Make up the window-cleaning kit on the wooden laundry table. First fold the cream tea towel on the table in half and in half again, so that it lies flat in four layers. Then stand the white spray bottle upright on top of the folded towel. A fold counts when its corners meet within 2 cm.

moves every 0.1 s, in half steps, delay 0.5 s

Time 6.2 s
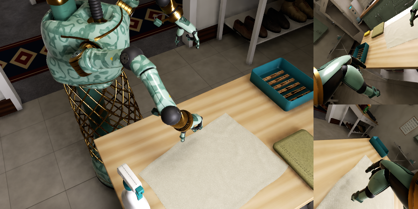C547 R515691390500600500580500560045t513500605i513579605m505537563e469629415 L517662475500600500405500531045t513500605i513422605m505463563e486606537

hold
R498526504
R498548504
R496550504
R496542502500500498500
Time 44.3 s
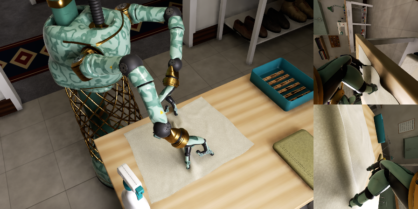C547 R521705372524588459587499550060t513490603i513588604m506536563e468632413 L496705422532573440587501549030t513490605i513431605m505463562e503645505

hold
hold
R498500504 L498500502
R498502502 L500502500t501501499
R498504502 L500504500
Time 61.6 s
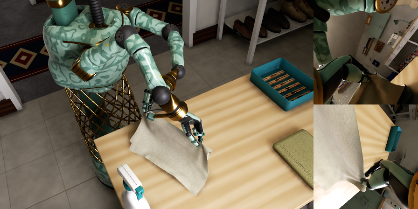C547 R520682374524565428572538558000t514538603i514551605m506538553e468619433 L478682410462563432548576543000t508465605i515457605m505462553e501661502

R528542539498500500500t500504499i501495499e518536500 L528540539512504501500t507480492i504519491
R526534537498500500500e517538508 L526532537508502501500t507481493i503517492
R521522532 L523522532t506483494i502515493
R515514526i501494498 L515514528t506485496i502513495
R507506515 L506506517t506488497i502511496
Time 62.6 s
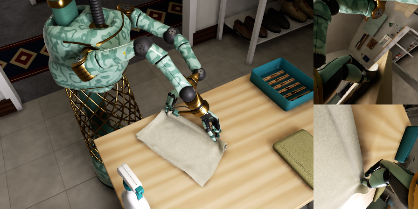C547 R537704393520562424571544555000t514538604i513551605m506538553e476634439 L496704430455573448548569555000t508464605i518458605m505462553e501668505

hold
hold
R494500499 L493498505
R492498499
hold
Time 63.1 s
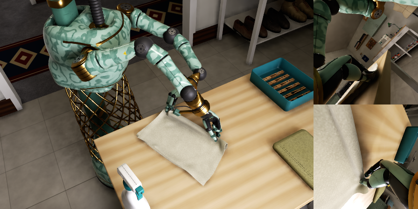C547 R537704393520562424571544555000t514538603i513551605m506538553e476633439 L496704430455573449548568555000t507465605i516458605m505462553e501668505

R494500501 L495498506
hold
hold
hold
Rt500501499i501495499m500500502 Lt507492498i500507497m500501501
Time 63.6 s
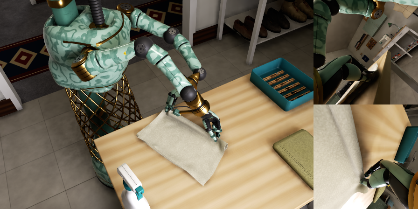C547 R537703393520562424571544555000t514538603i513551605m506538553e476633439 L495704430455573449548568555000t507465605i516458605m505462553e501668505

Rt499493501i500500499m500500503 Lt506502500i498497500m500500503
Rt499487501i499504500m500497506 Lt506510499i497488500m500501505
Rt499486501i499505501m499499507 Lt507512499i497483501m500501508
Lt506511499i498484499
Rt500495500m500501504 Lt501506499i499493499m500501504
Lt500502500i500499500
Rt500499500i500501500 L495498506t499502500i500501500m500500501
R505496513512498497500t500499500 L506494517t499502501
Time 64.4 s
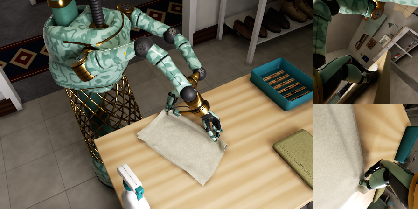C547 R537703393520562424571544555004t513528604i513553605m506536558e476633439 L495704430455573449548568555002t512471605i513451606m505463558e501667506

R515490526527496495500 L519490528t500504501i500499500
R521488532533494495500t500498500i500502499 L524488537t500502500
R521486532535492494500 L524486537t500502500i500497500
R514466524535492492500t500495500i500505500 L517468530t500504500i500496500
R507444513535492492500t500497500i500503500 L508446519t500502500i500497500
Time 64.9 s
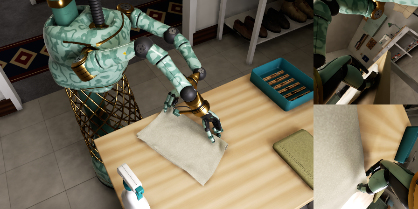C547 R538703394521565427571541557011t513523604i513556606m506537562e476633438 L496703431455573449548568555011t513477604i513444605m505464562e502667506

R501432508535490490500t500493500i500507500 L503432512t500506500i500494500
R499430506533492489500t500494500 L501430510t500505500
R498452504521494492500 L499452508
R498482502508498497500 L497482506
L496496504i500499500
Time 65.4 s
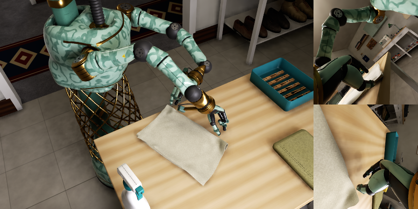C547 R544696401530583453569516571017t512519604i513560605m506537562e475632431 L503696438455573449548568555018t513482605i513440605m505463563e505662513

hold
hold
hold
hold
R497498506
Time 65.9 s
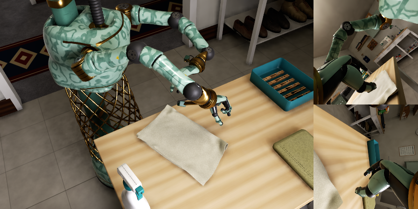C547 R544686402536588469566500575025t512513604i513565605m506537562e472629426 L503686439455573449548568555025t512486605i513435605m505463563e507656516

hold
hold
hold
R486512480498500500500
R478524456496500502500
R474530443496500504500
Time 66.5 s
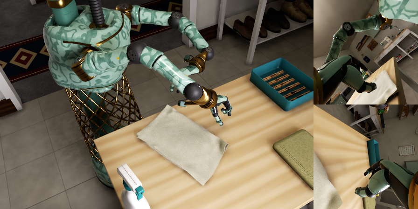C547 R545686402536588469566500575025t512513604i513565605m506537562e472629426 L503686439455573449548568555025t512487605i513435605m505463563e507656516

R472534439496500504500
R477538445496500504500
R485540454496500504500
R495542473
R505540492
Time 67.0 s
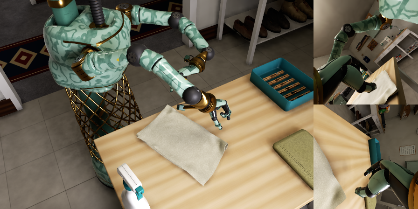C547 R542689396535588467566502575025t512513604i513565605m506537562e472632421 L503686439455573449548568555025t512487605i513435605m505463563e507656516

R510532501
R506522505
R499510506
R493502507
hold
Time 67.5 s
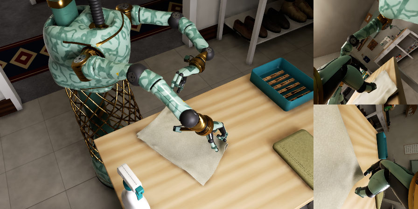C547 R540700383533588465566506575025t512513604i513565605m506537562e472646413 L503686439455573449548568555025t512487605i513435605m505463563e507656516

hold
hold
hold
hold
R493500505
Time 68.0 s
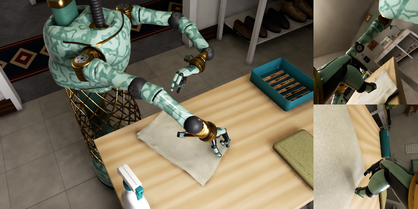C547 R542705383533588465566506575025t512513604i513565605m506537562e471652411 L503686439455573449548568555025t512487605i513435605m505463563e507656516

hold
R491502505
hold
hold
hold
R491474507t501496500i500505500
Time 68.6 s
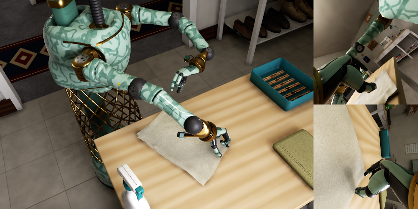C547 R542705382533588465566506575025t512513604i513565605m506537562e471654410 L503686439455573449548568555025t512487605i513435605m505463563e507656516

R491448507t500496500
R491436509t500497500
R491438509i500501500
R491460507
R491486507i500499500
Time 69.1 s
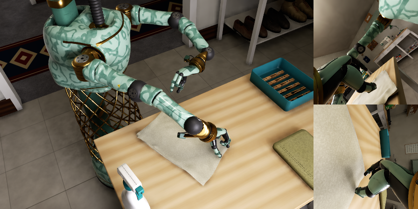C547 R542702382533588465566505575028t513512604i513567605m506537562e471653410 L503686439455573449548568555025t512487605i513435605m505463563e507656516

hold
hold
hold
hold
R471488507511522507500 L503492490514478499500t500501500i500499500
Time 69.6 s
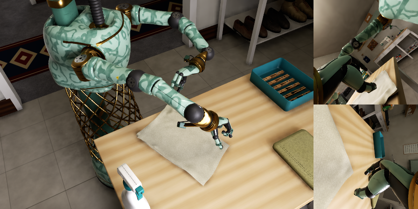C547 R542691382533588465566506575031t513510604i513569605m506537562e471645411 L503686439455573449548568555025t512487605i513435605m505463563e507656516

R449478507523546514500t500499500i500501500 L509484473530458499500t500502500i500498500
R439474508529556515500 L509482467538450502500
R439476506533558515500 L512482465540446504500t500502500i500498500
R439482504535558514500 L514486461538442506500
R439488502533560509500 L516494457535442510500t501502500
R438494500532560505500 L518500458533442513500i500499500
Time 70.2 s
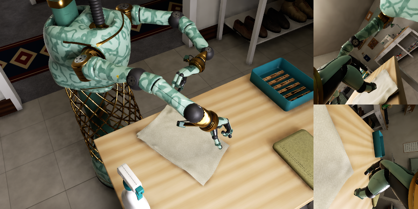C547 R537689383523592468577503564031t513510604i513569605m506537562e471636416 L505684436463579451539561569026t512487605i513434605m505463563e507650518

R438500502532560503500t500499500i500501500 L518506460530440517500t500502500i500498500
R435506503530562499500e481470510 L518512460526438519500
R435510503526562497500e479472506 L518518462520438520500
R455510503518542498500 L513512475511458515500
L503504492503482506500e499516486
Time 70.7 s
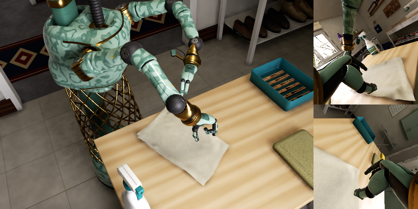C547 R522685384503599490598499518032t513509604i513570605m506537562e467622423 L509682426477591466497535594029t513489605i513432605m505463563e500632509

L500500502e517518506
L502500504e517518508
R498500504 Le516520506
Le515520508
Le515522508
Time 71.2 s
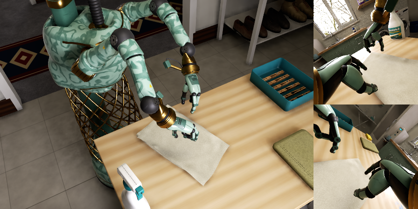C547 R508687384505599512595498470033t512508604i513570605m506537562e462615425 L514686417476593472450512586031t513491605i513430605m505463563e491629496

Le515524508
Le517526510
Le517528510
Le517532508
Le517538508
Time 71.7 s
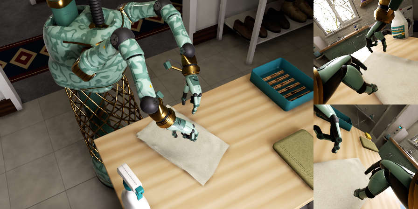C547 R508687384505599512596499470033t512508604i513570605m506537562e463615425 L514686417476593472449512585031t513491605i513430605m505463563e495632499

R492502503502506500500 L498502500500494502500t500501500i500499500e510534501
R468512503508530497500 L508516485501470512500e492526477
R443520502513552493500t500499500 L515530471500450522500t500502500e475520451
R437526504515556491500 L513534467498444524500i500499500e467522446
R447524505511548493500 L511528473496452520500t500501500e471528453
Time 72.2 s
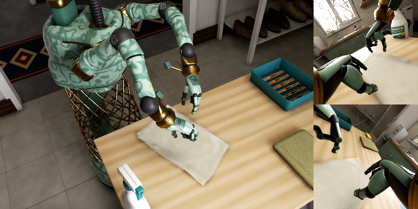C547 R508687384505599512596499471033t512508604i513570605m506537562e463615425 L514686417476593472449512585031t513491605i513430605m505463563e499638502

R469514505506528499500 L505516486497472510500e479518472
L502504500
hold
hold
hold
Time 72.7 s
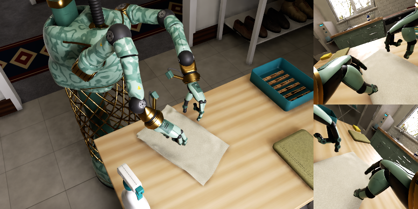C547 R497693384517597518576499435034t512508604i513571605m506537562e460612427 L518692409473588461419501559034t513492605i513429605m505463563e494643492

hold
R498500502
hold
R500500502
hold
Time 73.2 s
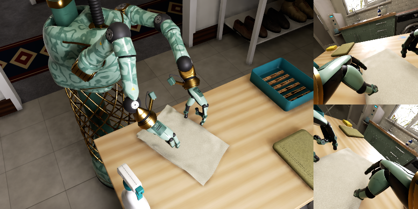C547 R496693385517597518574500432034t512508604i513571605m506537562e460612427 L519693408473588460417500556034t513493605i513429605m505463563e493643491

R498500502
Lt500501500i500499500
R502512496498502500500t500499500i500501500 L494514503
R511532489 L492538501
R513542487 L492548501
R509540491 L494546501500502500500
R502532496500502498500 L494534503
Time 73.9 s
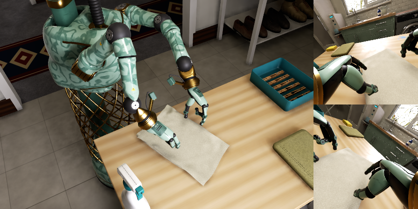C547 R496693385517597518574500433034t512508604i513571605m506537562e460612427 L519693408473588460417500556034t513493605i513429605m505463563e493643491

R500522502 L493522505
R498510504 L493512507
R498504504
hold
hold
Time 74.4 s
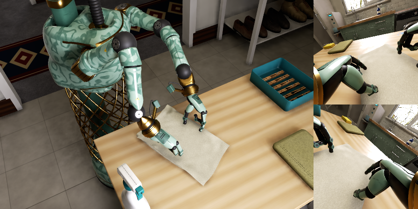C547 R498702381517597518573500432035t512507604i513571605m506537562e465620422 L518703407473588460418500557035t512493605i513428605m505463563e492650489

hold
hold
hold
R498498504 L495500508
hold
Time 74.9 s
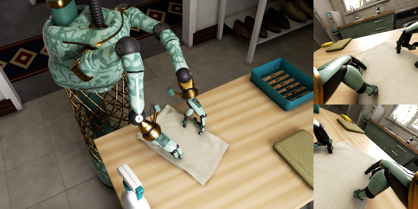C547 R499705381518597518573499431035t512507604i513571605m506537562e466621422 L518706407473588460418500557035t513493605i513428605m505463563e492651489

R500498504
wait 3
L495500506
L495504506
L494506503
Lt498500499
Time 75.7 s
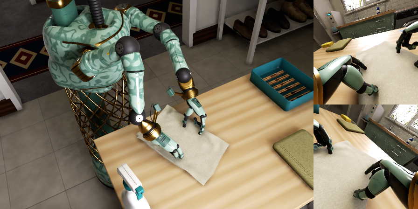C547 R499704382518597518573499431035t512507604i513571605m506537562e466621422 L518706407473588460418500557035t513493605i513428605m505463563e492651489

L494506503
hold
L494506503
Lt497500500
Lt497500501
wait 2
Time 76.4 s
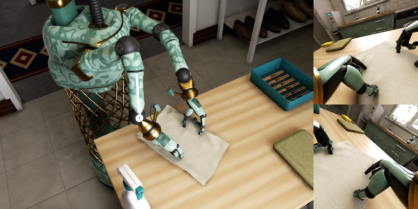C547 R499704382518597518573499431035t512507604i513571605m506537562e466621422 L517706407473588460417501556035t514493604i513428605m505463563e491652488

R498502502 Li499501500
R498506502 Lt496501500
R498506502
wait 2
Li500502501
Lt496502500
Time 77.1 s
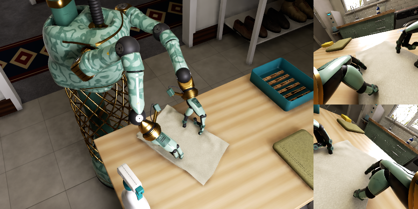C547 R499705382518597518573499431035t512507604i513571605m506537562e466622422 L517706407473588460417500556034t513493605i513428605m505463563e491652488

hold
Lt498500500i500501500
Lt499494500i500506500m500500499
Lt500487499i501512499m500500497
Lt500482498i501517498
R500502502 Lt500483498i501515498m500500497
R498502504 Lm500500497
R495500508 L496506504t498495499
R493500509 Lt498499500i499501500m500500497
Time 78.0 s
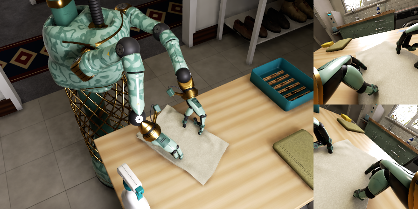C547 R498705382518597518573499431035t512507604i513571605m506537562e466622422 L517706407473588460417500556026t514488605i513434606m505463561e491652488

R491500511 Li499499501
R491500509 Lt498502501i499498501
R491500509 Lm500500501
R493500507 Lm500500502
Lm500500503
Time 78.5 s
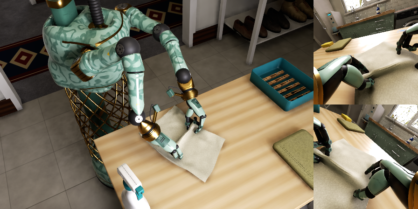C547 R498706382518597518573499431035t513507604i513571605m506537562e466622422 L517706407473588460417501556008t515475603i514446604m505463557e491652488

R498500504
Lm500500502
Lm500500502
Lt498502501
Rt500499500 Li499498501
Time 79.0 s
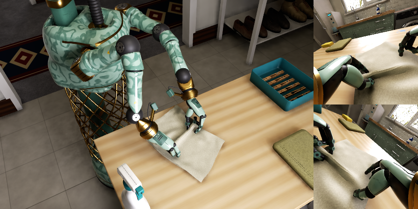C547 R496706384518597518573499431035t513507604i513571605m506537562e467621423 L517706407473588460417501556008t515475604i514445604m505463558e491652488

Lm500500501
hold
R500502500 Li499499500
Lt498501500
hold
Rt499500500
hold
R498496502
R498476504498500502500
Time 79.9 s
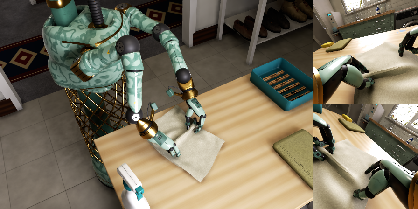C547 R496706384518597518573499431035t513506604i513571605m506537562e467621423 L517706407473588460417501556008t515475604i513445605m505464561e491652488

R498460504
R498472502e460464478
R498490502e441470446
Re440480438
R500500502500500500500e445490444
Re455498451 Lm500500501
R500500504e462504460
